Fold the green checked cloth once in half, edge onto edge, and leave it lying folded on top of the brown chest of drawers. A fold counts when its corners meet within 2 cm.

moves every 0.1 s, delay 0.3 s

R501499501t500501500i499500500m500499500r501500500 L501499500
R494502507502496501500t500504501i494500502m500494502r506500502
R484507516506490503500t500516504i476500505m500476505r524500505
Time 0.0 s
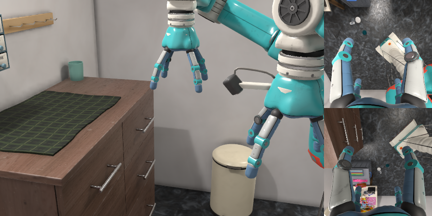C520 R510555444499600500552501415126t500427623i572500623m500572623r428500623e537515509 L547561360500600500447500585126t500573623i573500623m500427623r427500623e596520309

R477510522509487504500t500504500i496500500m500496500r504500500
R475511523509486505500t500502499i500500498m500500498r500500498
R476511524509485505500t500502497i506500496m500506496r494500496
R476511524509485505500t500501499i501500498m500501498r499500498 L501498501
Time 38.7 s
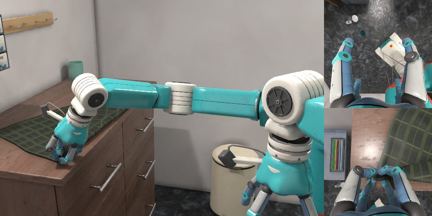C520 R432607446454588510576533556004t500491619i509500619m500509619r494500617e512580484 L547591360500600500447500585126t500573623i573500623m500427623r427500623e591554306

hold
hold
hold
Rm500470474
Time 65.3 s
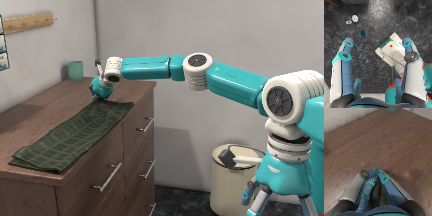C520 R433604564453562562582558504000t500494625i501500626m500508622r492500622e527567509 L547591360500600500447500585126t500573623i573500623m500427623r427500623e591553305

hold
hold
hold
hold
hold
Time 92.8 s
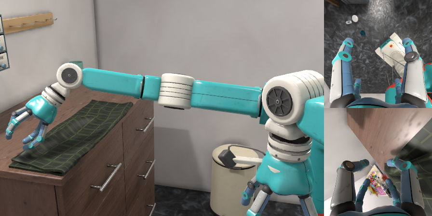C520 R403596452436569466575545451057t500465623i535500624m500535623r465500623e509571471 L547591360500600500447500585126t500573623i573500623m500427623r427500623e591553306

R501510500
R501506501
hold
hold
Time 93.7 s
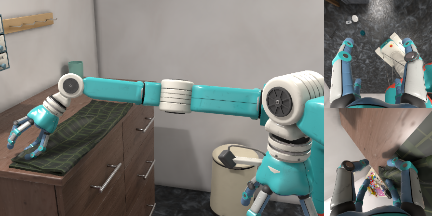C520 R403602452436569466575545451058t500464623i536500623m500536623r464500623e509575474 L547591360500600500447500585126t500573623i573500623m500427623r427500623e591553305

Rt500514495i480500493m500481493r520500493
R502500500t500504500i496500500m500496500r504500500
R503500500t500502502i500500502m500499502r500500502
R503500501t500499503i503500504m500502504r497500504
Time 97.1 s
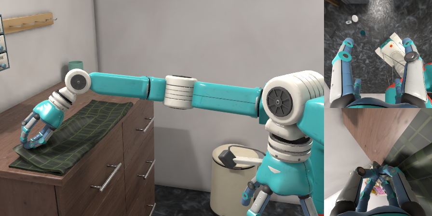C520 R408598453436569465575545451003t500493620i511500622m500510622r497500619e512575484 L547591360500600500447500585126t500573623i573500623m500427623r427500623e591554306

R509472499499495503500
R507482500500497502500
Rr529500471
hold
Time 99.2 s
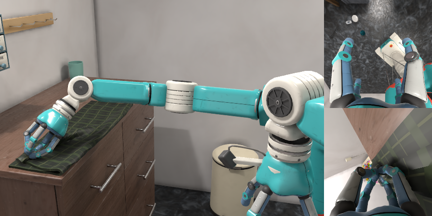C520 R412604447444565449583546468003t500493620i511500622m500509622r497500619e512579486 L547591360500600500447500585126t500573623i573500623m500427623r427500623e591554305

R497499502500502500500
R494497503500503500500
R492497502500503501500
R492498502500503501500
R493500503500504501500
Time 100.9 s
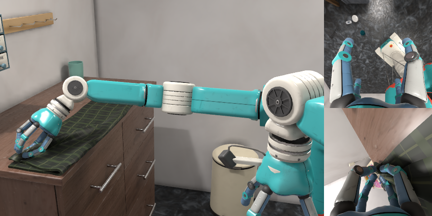C520 R406603448439564453579547462018t500484623i516500623m500515623r486500623e510578480 L547591360500600500447500585126t500573623i573500623m500427623r427500623e591554306

R501495501
R502488500
R504481500i501500500m500501500
R510480499501503500500
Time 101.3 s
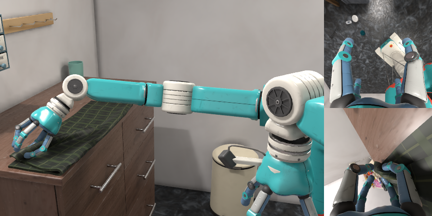C520 R406602448439564453579547462031t500478623i522500623m500522623r479500623e510578480 L547591360500600500447500585126t500573623i573500623m500427623r427500623e591554306

R516484498503506500500t500501500i499500500r501500500
R521488497504509500500m500499500r501500500
R523489496505510500500t500501500i499500500m500501500
R526491496505511500500t500504499i495500499m500495499r506500498
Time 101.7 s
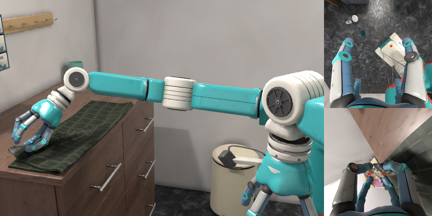C520 R408596448438564455579548460036t500475623i524500623m500525623r476500623e511575483 L547591360500600500447500585126t500573623i573500623m500427623r427500623e591554306

R526492496505511500500t500501500i499500500m500499500r501500500
R517495498503507500500r499500500
Rt500498501i502500501m500501501
R501499500
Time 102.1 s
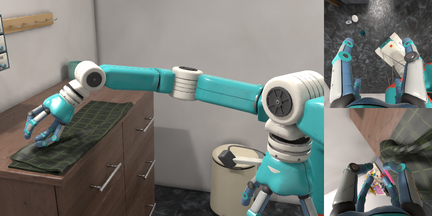C520 R417592447432567469572551453034t500477623i523500623m500524623r477500623e517571495 L547591360500600500447500585126t500573623i573500623m500427623r427500623e591554306

Rt500499500i501500500
R501498500500501499500
R501501499500507497500
R501504497500513494500
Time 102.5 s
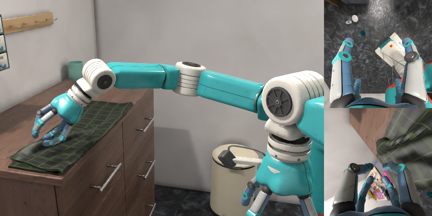C520 R422592447431568476569552450033t500477623i523500623m500523623r477500623e519569498 L547591360500600500447500585126t500573623i573500623m500427623r427500623e591554306

R501505496500515493500
R500504496501516493500
R501504497501516493500
R501505496501516493500
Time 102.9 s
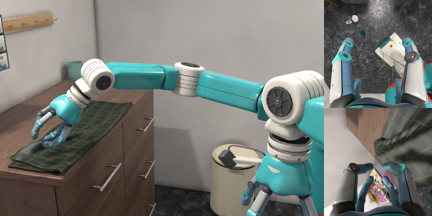C520 R422593446432571482566549443033t500477623i523500623m500523623r477500623e517569495 L547591360500600500447500585126t500573623i573500623m500427623r427500623e591554306

R501506497501516493500
R501506497501515493500
R501506498500512495500
R501507499500508497500
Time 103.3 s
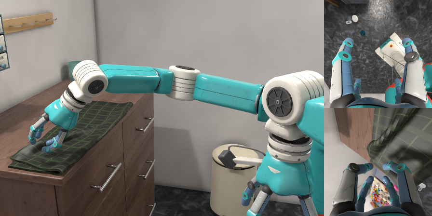C520 R422596445437578499555544429033t500477623i523500623m500523623r477500623e513570487 L547591360500600500447500585126t500573623i573500623m500427623r427500623e591554306

R501509500
R501510500
R500510500
R500510500e499501500
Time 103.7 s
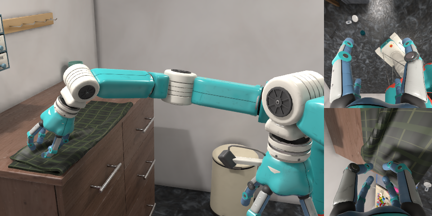C520 R422599445444582510545540420033t500477623i523500623m500523623r477500623e510570479 L547591360500600500447500585126t500573623i573500623m500427623r427500623e591554306

R501506500
R501500501500500500500
R501499501
hold
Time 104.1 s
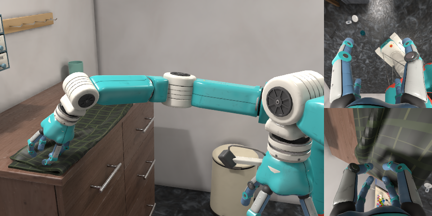C520 R422604444444582510545540420033t500477623i523500623m500523623r477500623e510572479 L547591360500600500447500585126t500573623i573500623m500427623r427500623e591554306

hold
R501500501
R501502500i501500501
hold
hold
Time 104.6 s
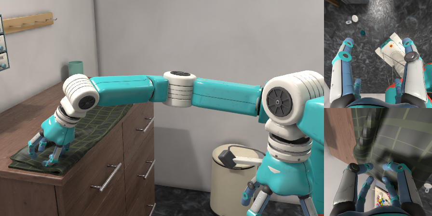C520 R422605444444583510545540420033t500477623i523500623m500523623r477500623e510572479 L547591360500600500447500585126t500573623i573500623m500427623r427500623e591554306

Rm500501500
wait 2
R503500500
R505500499i502500501m500502501
R506499498
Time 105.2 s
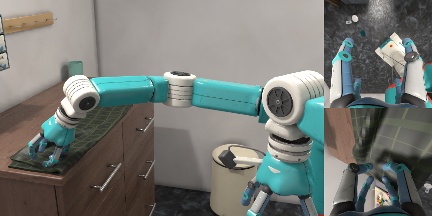C520 R422605444444582510545540420032t500477623i522500623m500522623r477500623e510572480 L547591360500600500447500585126t500573623i573500623m500427623r427500623e591554305

R507499497i503500501
R507499498i503500501
R506499498i503500501m500503501
R504499499i504500501
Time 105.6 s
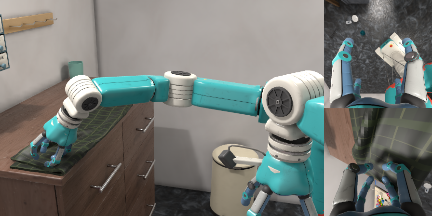C520 R424605444444582510545540420032t500477623i522500623m500522623r477500623e511572481 L547591360500600500447500585126t500573623i573500623m500427623r427500623e591554306

hold
hold
R501500500i503500500
R500500500
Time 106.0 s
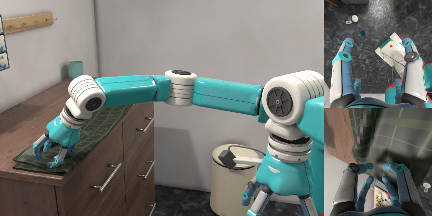C520 R426605443444582510545540420033t500477623i523500623m500523623r477500623e511572482 L547591360500600500447500585126t500573623i573500623m500427623r427500623e591554306

R497500502
R493500504
R490500505i503500501
R490499505
R493496503
R498493501
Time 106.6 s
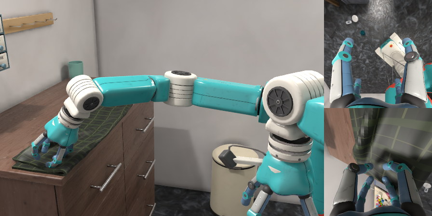C520 R424605444445583510545540420033t500477623i524500623m500523623r477500623e511572481 L547591360500600500447500585126t500573623i573500623m500427623r427500623e591554306

R506494499i502500501
R513496497i501500500m500501500
R516498496i498500500m500499500
R515499496
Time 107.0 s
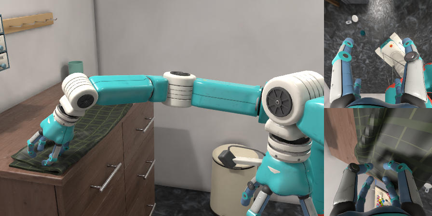C520 R422604445445583510545540420034t500477623i525500623m500524624r477500623e510572479 L547591360500600500447500585126t500573623i573500623m500427623r427500623e591554305

R513498496
R512498496
R512499497
R511499497
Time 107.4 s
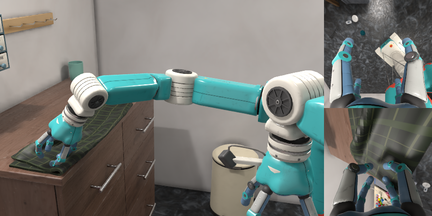C520 R428604443444582510545540420034t500477623i524500624m500524624r477500623e512571483 L547591360500600500447500585126t500573623i573500623m500427623r427500623e591554306

R507498498
R503498500
hold
hold
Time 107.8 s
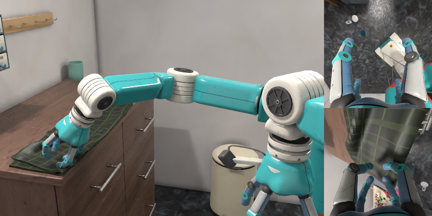C520 R432604441444582510545540420034t500477623i524500624m500524624r477500623e513571486 L547591360500600500447500585126t500573623i573500623m500427623r427500623e591554306

R503498499
R506499498
R507499498
R507499498
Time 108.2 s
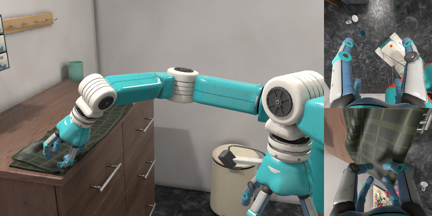C520 R433604441444583510545540420034t500477623i524500624m500524624r477500623e513571486 L547591360500600500447500585126t500573623i573500623m500427623r427500623e591554306

R507499498
R507499498
R505498499
hold
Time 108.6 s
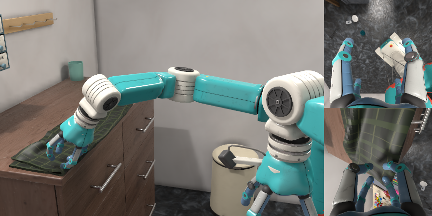C520 R435604440444582510545540420034t500477623i524500624m500524624r477500623e513571487 L547591360500600500447500585126t500573623i573500623m500427623r427500623e591554306

hold
hold
R500488501t500498500i502500500m500502500r498500500
R497477502t500496500i504500500m500504500r496500500
R491475504499496501500t500496500i504500500r496500500
